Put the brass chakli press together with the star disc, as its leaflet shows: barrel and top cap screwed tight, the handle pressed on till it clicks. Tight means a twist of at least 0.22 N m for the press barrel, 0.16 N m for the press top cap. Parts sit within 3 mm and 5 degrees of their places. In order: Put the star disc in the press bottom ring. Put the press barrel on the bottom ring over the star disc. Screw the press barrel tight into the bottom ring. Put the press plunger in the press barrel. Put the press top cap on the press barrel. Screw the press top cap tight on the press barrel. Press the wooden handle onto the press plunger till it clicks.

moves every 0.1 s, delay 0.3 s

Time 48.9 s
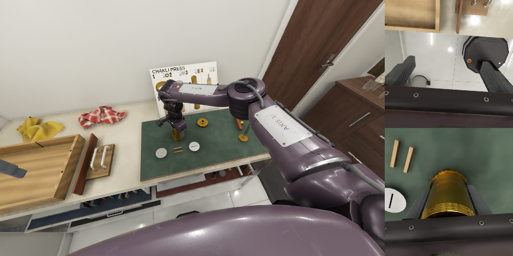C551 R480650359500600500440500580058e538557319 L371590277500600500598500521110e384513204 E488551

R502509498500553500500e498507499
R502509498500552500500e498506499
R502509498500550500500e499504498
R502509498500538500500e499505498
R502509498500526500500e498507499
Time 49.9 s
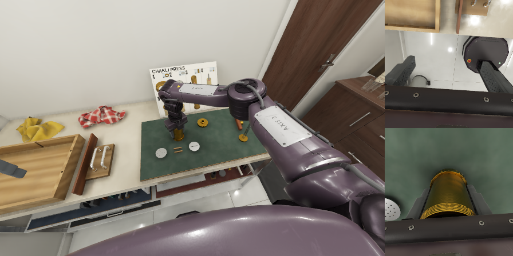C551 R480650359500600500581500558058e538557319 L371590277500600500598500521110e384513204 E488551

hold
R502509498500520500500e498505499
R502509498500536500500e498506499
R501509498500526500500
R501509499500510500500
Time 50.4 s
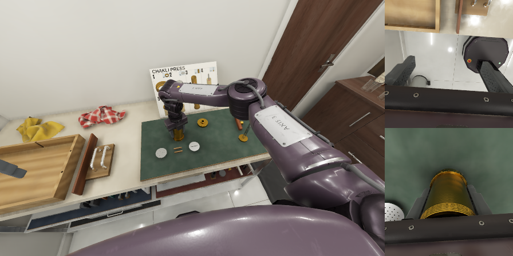C551 R480650359500600500587500550058e538557319 L371590277500600500598500521110e384513204 E488551

hold
hold
R502504498
R502501499500500500517
R502500499
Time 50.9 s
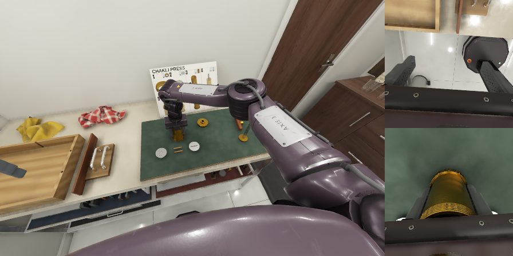C551 R480650359500600500598500521058e538557320 L371590277500600500598500521110e384513204 E488551

hold
hold
hold
hold
R501498498
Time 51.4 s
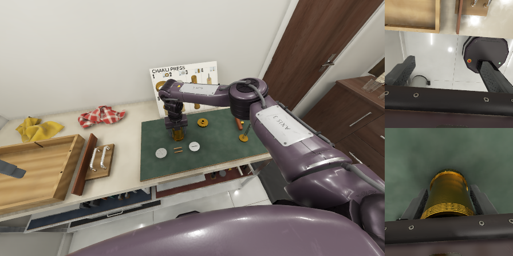C551 R481650358500600500598500521075e539557319 L371589276500600500598500521110e385513203 E488551

R501490498
R501480498e499485500
R502470498e500476500
R502463499e499474499
R502461498e497469497
R502462498e497469496
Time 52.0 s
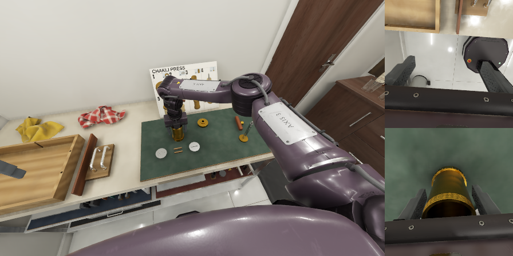C551 R480644357500600500598500521075e540554319 L371590276500600500598500521110e385513203 E488551

R501468499e497476495
R501476499e496484496
R502487499e496491497
Re496499499
hold
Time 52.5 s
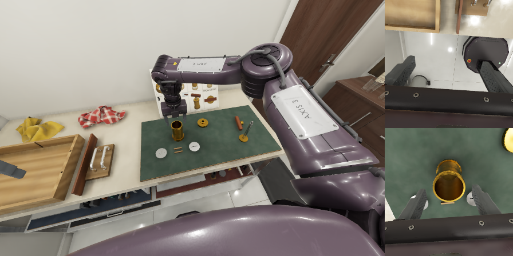C551 R480625358500600501598500521075e541537318 L371590276500600500598500521110e385513203 E488551

hold
hold
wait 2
R502500498
hold
hold
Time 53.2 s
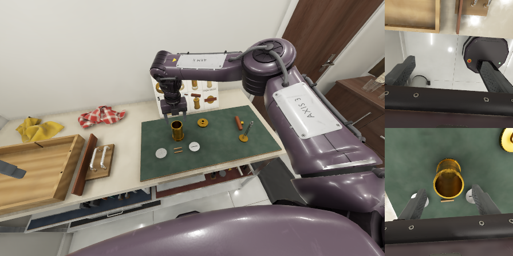C551 R481623358500600500598500521075e541535317 L371590276500600500598500521110e385513203 E488551

R518498499500500500473
R535496498
R544493498e539492501
R548490497e539486497
R551488496e540482493
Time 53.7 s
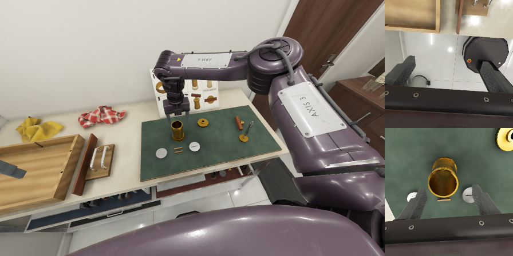C551 R486623357500600500598500521075e545535318 L371590276501600500598500521110e385513203 E488551

R552487496e541485490
R550488496e539491489
R549489497e537494488
R551488497e537494485
R553489497
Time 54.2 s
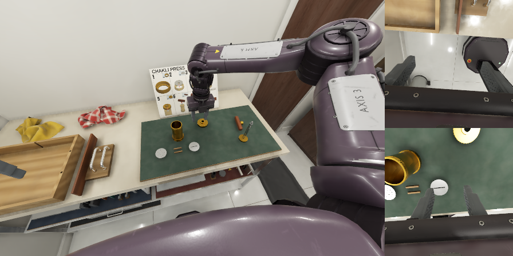C551 R512617356500600501598500521048e569527315 L371590276500600500598500521110e384513203 E488551

R552490497
R550491497
R551492497
R553495497e528503480
R552500497e525504480
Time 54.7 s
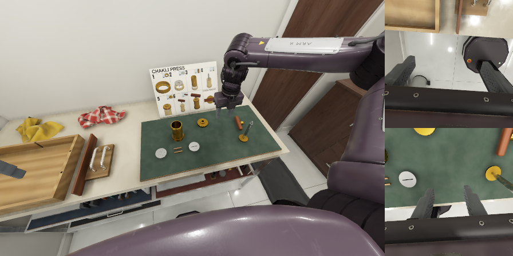C551 R540611355500600500598500521048e591525306 L371590276500600500598500521110e384513203 E488551

R549504497
R544507497
R536509498
R520506498
R506501499
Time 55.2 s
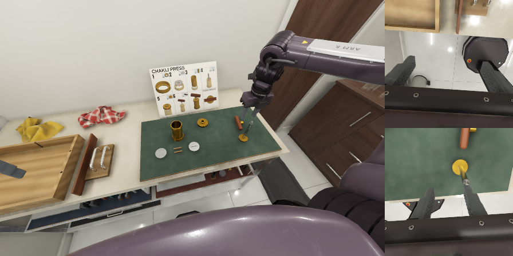C551 R568611354500600500598500521048e607528294 L371589276500600500598500521110e384513203 E488551

hold
hold
hold
hold
hold
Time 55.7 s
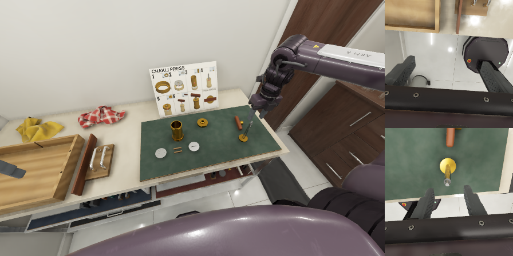C551 R575613354500600500598500521048e611531291 L371589276500600500598500521110e384513203 E488551

R500500499
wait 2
R500499499
hold
R500504499
R500512499
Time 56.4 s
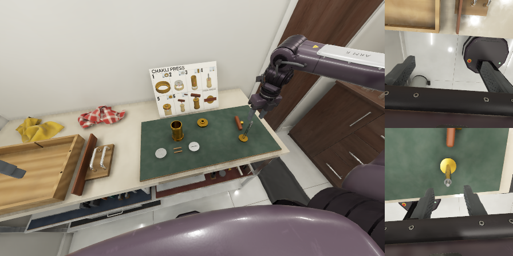C551 R575613354500600500598500521048e611531291 L371589276500600500598500521110e384513203 E488551

R500520499
R499525500e497505506
R500525500e497503505
R500520499
R500514499
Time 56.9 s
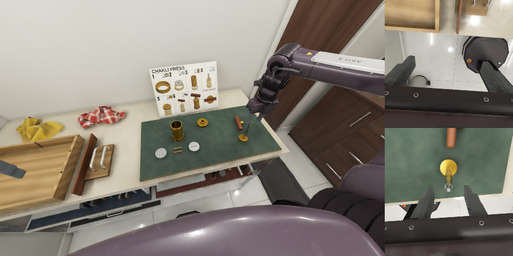C551 R574620354500600500598500521048e611533292 L371589276500600500598500521110e384513203 E488551

R501509499
R501504499
hold
R500500499
R500500499500500500460
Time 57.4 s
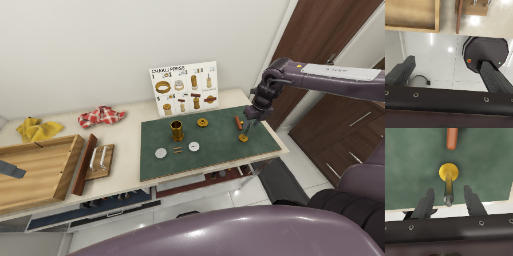C551 R574628354500600500598500521048e610535294 L371589276500600500598500521110e384513203 E488551

R500499499500500500460
R500499499500500500460
hold
hold
R501500498500500500465
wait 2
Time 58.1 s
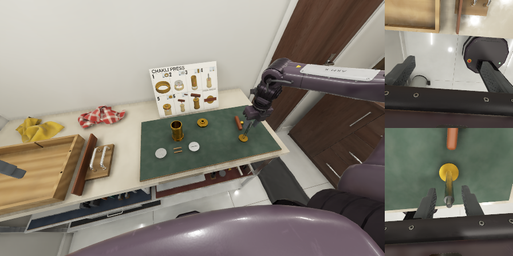C551 R574629354500600500598500521035e610535294 L371590276500600500598500521110e384513203 E488551

R501498499
R500493499
R500486499
R500481499
R499480499
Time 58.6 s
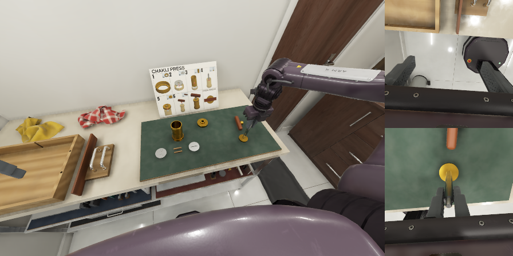C551 R574629354500600500598500521014e610535294 L371589276500600500598500521110e384513203 E488551

R499487499
hold
hold
hold
hold
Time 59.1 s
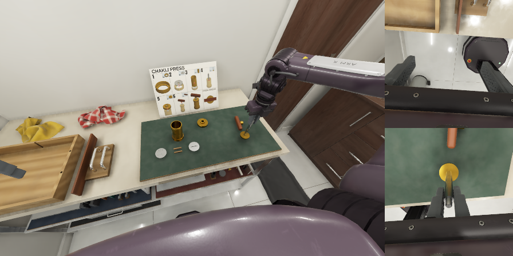C551 R574621354500600500598500521014e611534293 L371589276500600500598500521110e384513203 E488551

R484495499
R468491499501499501500
R459488499502496501500e483488513
R456485499502494501500
R455480499502492501500
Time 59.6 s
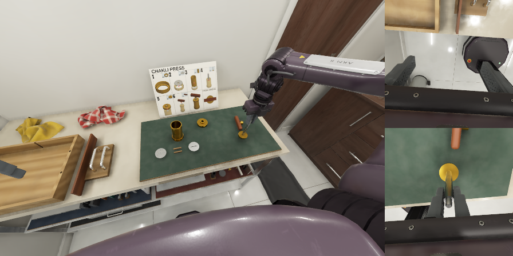C551 R569620354500600500598500521014e609533294 L371589276500600500598500521110e383513203 E488551

R454477498502491502500
R454475498503491502500
R455475499503492502500e475485511
R457476499503492502500e473484510
R458476499503492502500e472485509
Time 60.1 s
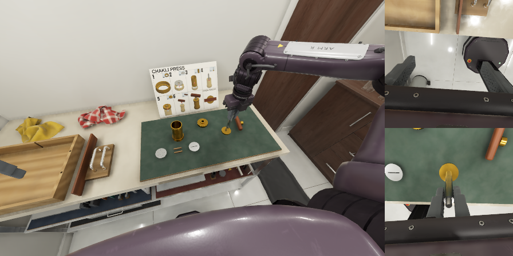C551 R544611354497600504594501534014e600527300 L371590276500600500598500521110e384513203 E488551

R457477499503491501500e468480506
R455478499503491501500e465479505
R454479499503491501500e465485506
R453481499503492502500e464491507
R451486499503493502500e461494507
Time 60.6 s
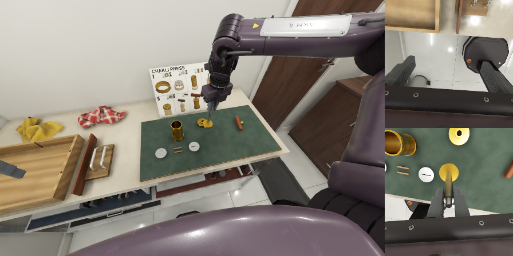C551 R519598354494599508587501550014e585517305 L371589276500600500598500521110e384513203 E488551

R451492499502494501500e458497507
R456498500e459501507
R463504500501499501500e464505506
R476508500e476506504
R490508499
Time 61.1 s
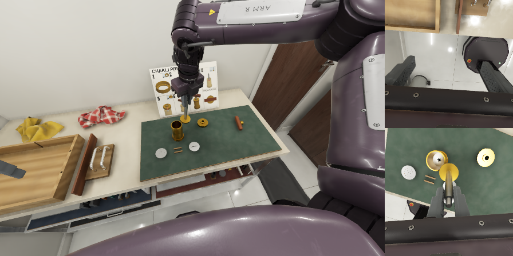C551 R492592354491599511579500561014e565512308 L371590276500600500598500521110e384513203 E488551

R499504499
hold
hold
hold
R501504499500500500505
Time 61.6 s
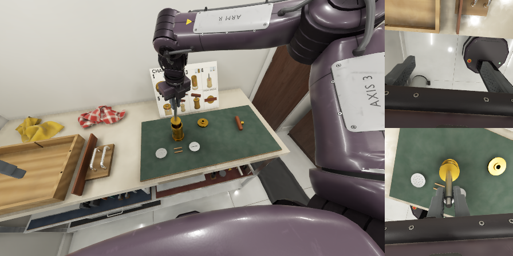C551 R483596354491599512579500561014e555514310 L371589276500600500598500521110e385513203 E488551

R502509499
R502511499
R502509498
R503504497
R503500497
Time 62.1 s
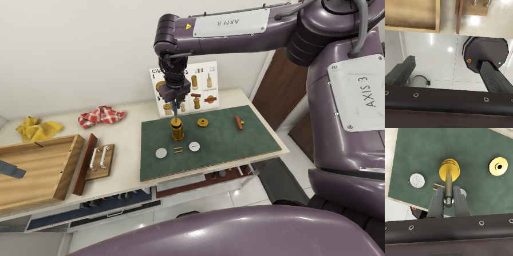C551 R483599355491599512579500561015e554515311 L371590276500600500598500521110e385513203 E488551

R502499498499500499500
R501499500498500498500
R499500503496500496500
R497500504494500495500
R497501504495500496500
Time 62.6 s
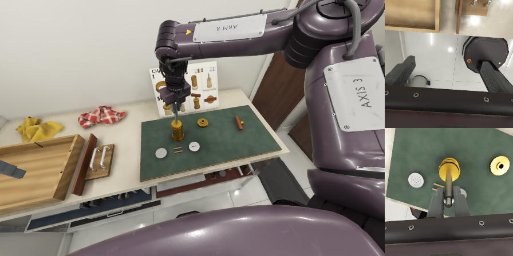C551 R483601354492599511579500561015e554517312 L371589276500600500598500521110e384513203 E488551

R498501503496500497500
R500501502
R501501501
R502500499500500500500
R501499499
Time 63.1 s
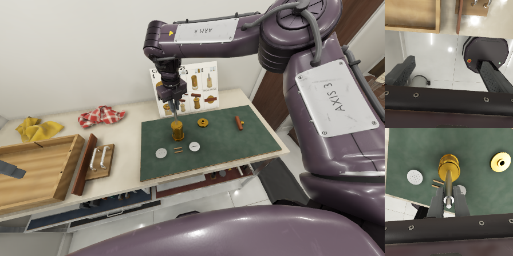C551 R481602357499600501579500561015e543518311 L371590276500600500598500521110e385513203 E488551

hold
hold
R502504498
R502510498
R502517498
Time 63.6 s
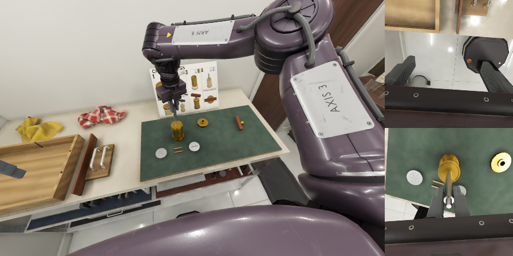C551 R481603357500600501579500561015e541519311 L371589276500600500598500521110e385513203 E488551

R501522498
R501525498
R501526498e494512504
R501525499
R501522499
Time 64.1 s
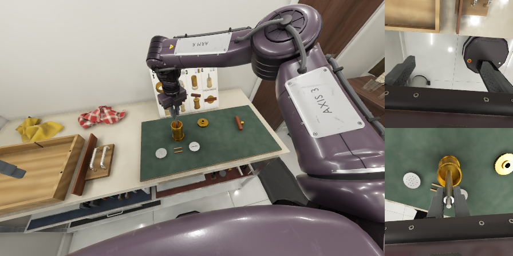C551 R481612357500600501579500561015e541523313 L371589276500600500598500521110e385513203 E488551

R502517498
R502512498
R502507499
R501503499
R501501499
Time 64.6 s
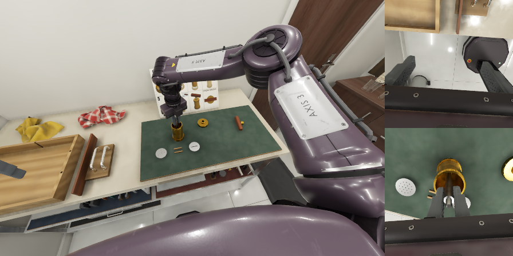C551 R481625357500600501579500561015e540530315 L371590276500600500598500521110e385513203 E488551

hold
hold
hold
R501500498500500500525
hold
hold
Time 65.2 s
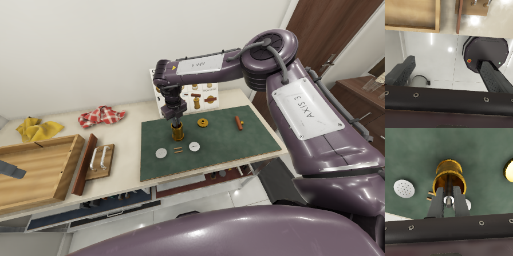C551 R481627357500600501579500561015e540532316 L371590276500600500598500521110e385513203 E488551

hold
hold
hold
hold
hold
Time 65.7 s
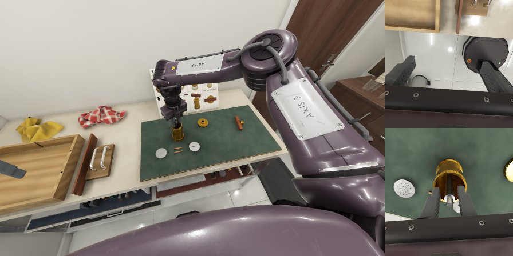C551 R480627357500600501579500561035e540532316 L371590276500600500598500521110e385513203 E488551

R502492499
R502479499
R502469499
R502465499499500500500
R502472499
R501487499
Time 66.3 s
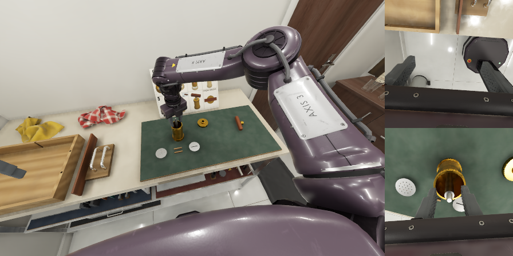C551 R481623357500600501579500561040e541530315 L371590276500600500598500521110e385513203 E488551

hold
hold
hold
hold
R502499498
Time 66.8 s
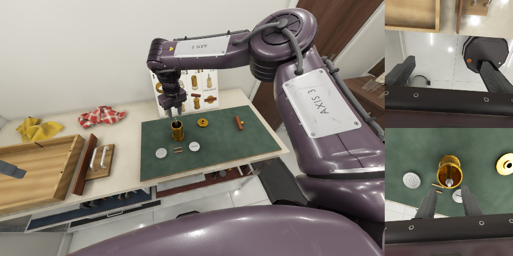C551 R481612357500600500579500561040e541525314 L371590276500600500598500521110e385513203 E488551

hold
R503499499
hold
hold
hold
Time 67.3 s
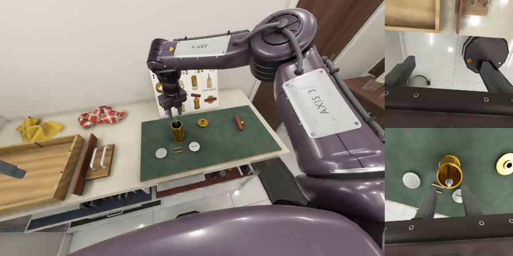C551 R481613357500600500579500561040e541525314 L371590276500600500598500521110e385513203 E488551

R513497507500492500540e501495498
R526496516500482500540
R535501521500469500540
R539510524500456500540e513505504
R538518524501450500540e513514508
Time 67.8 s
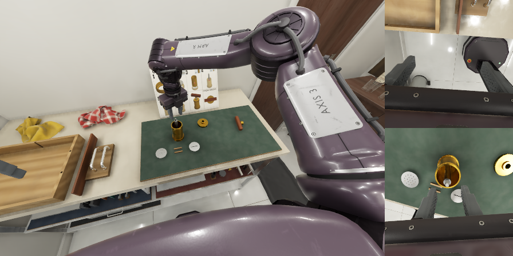C551 R483612358500600500576500565040e542523313 L371590276500600500598500521110e385513203 E488551

R535526523501449500540e511520509
R531529520500451500500e508527510
R527530517500452500500e507531510
R526535515501452500500e505533509
R526538515501455500500e502534507
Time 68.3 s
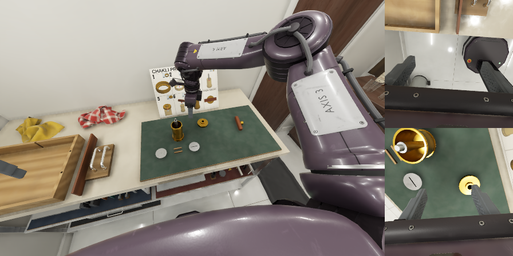C551 R502620372500600500506500600081e550527316 L371590276500600500598500521110e384513203 E488551

R522535512500466500500e497531505
R517529509500480500500e496528504
R509517504501491500500e497517502
Re497508500
R501498499
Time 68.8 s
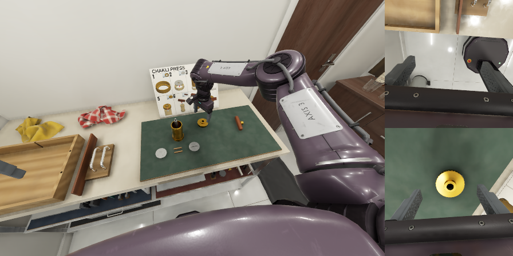C551 R516639381500600499430500571092e553543320 L371589276500600500598500521110e384513203 E488551

hold
R502501499
R501510500
R500519501
R500523501
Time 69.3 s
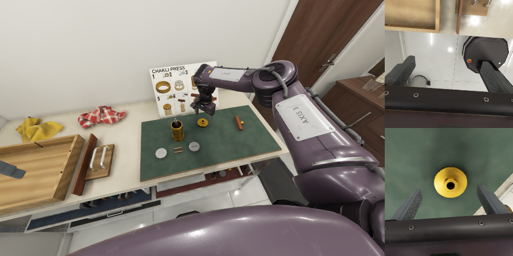C551 R518643382500600500424500566092e554548321 L371590276500600500598500521110e384513203 E488551

R500522500
R501516498
R501509498
R502504498
hold
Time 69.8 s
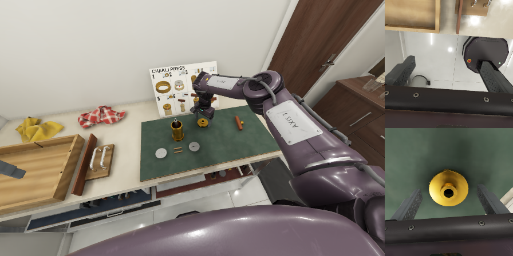C551 R518653383500600500425500566092e550555320 L371590276500600500598500521110e384513203 E488551

hold
R502499499500500500460
R502499499500500500460
R501499498500500500460
hold
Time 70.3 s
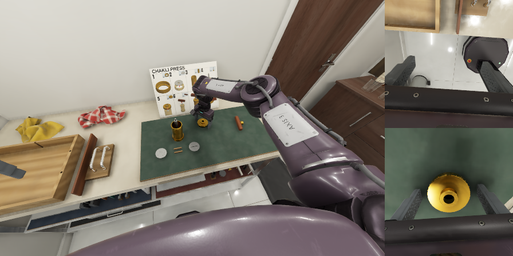C551 R518656383500600500425500566092e549557320 L371590276500600500598500521110e384513203 E488551

R501499498500500500460
R502499498500500500460
R502499498500500500490
R502499498500500500490
R502498498500500500490
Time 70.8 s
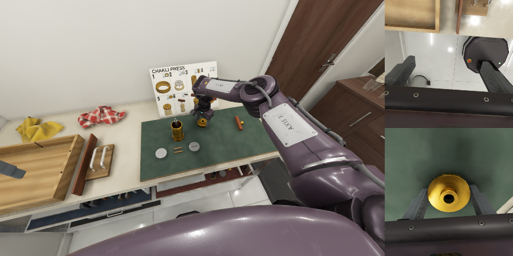C551 R517656383500600500425500566066e548557320 L371590276500600500598500521110e384513203 E488551

R502493498
R501486498
R501484498
R502486498
R501491498
hold
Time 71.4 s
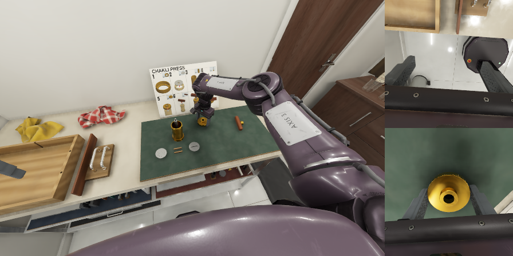C551 R518652383500600500425500566066e550555320 L371590276500600500598500521110e384513203 E488551

R501499498
hold
R501497497500499501500
R494490493500492501500
R487482489500483500500
R485477487500469500500
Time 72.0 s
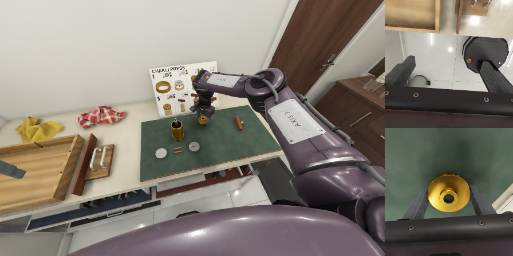C551 R518650383500600500425500566066e551552320 L371590276500600500598500521110e384513203 E488551

R485476486500457500500e496481498
R486476486500451500500e498484498
R487476487500449500500e497483497
R487476489500449500500e494485497
R487476489500448500500
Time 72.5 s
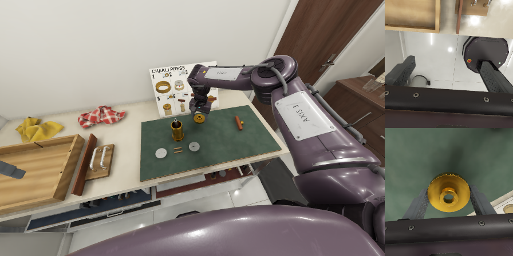C551 R511641378500600500403500525066e552543320 L371589276500600500598500521110e384513203 E488551

R487476489500448500500e491484496
R487476489499449500500e491485495
R487477489499451500500e489484494
R487479489500452500500e490487495
R486480488500451500500
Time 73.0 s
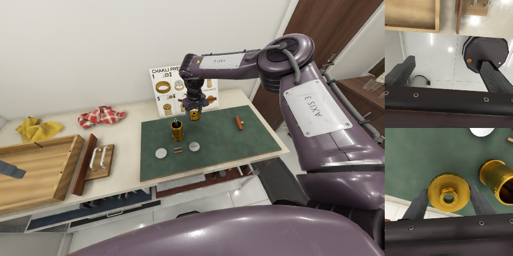C551 R503628372500600500427501432066e551533318 L371590276500600500598500521110e384513203 E488551

R484479488500450500500e487487493
R483480486500450500500e486488493
R480483484499454500500e484487491
R478490482499466500500e482490492
R476498481500480500500
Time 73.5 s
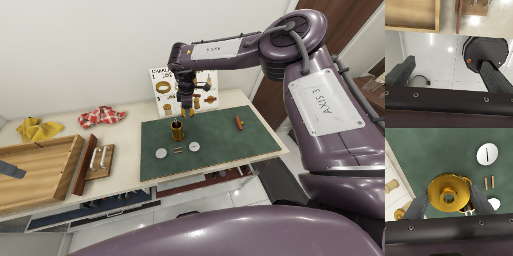C551 R494616366500600500514500401066e546524315 L371590276500600500598500521110e384513203 E488551

R483505486500491501500
R492508492
R499506497
hold
hold
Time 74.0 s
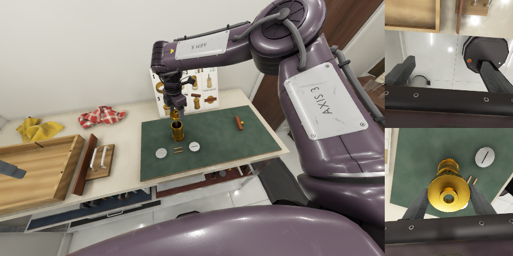C551 R482613358500600500564500423066e540520312 L371590276500600500598500521110e385513203 E488551

hold
hold
hold
R500502499
R500506499
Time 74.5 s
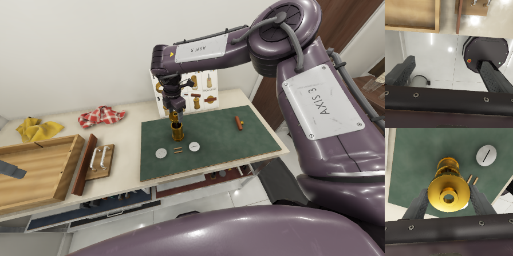C551 R481615358500600500564500423066e539521312 L371590276500600500598500521110e384513203 E488551

R501509499
R501511499
R501512499
R501511499
R501508499
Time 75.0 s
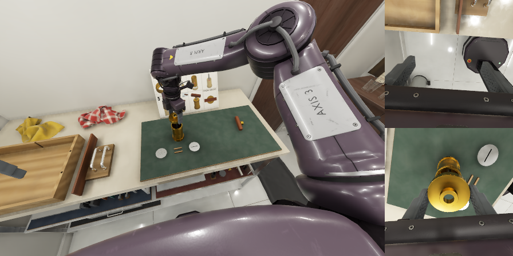C551 R481618358500600500564500423066e539523312 L371590276500600500598500521110e385513203 E488551

R502506499
R502504499
R502503499
hold
hold
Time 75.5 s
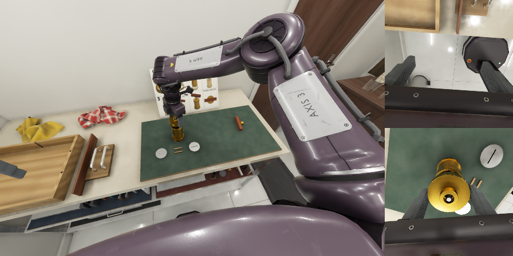C551 R480624358500600500564500423066e538526314 L371590276500600500598500521110e385513203 E488551

hold
R501502498503500497500
R500506497505500494500
R500507497505500494500
R500506498504500496500
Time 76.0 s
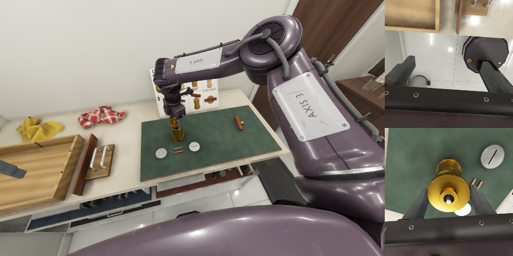C551 R481625358500600500564500423066e538527314 L371590276500600500598500521110e385513203 E488551

R502504499e495510502
R503502500e501511504
R504500500499500501500
R503500499498500502500
R502500498497500504500
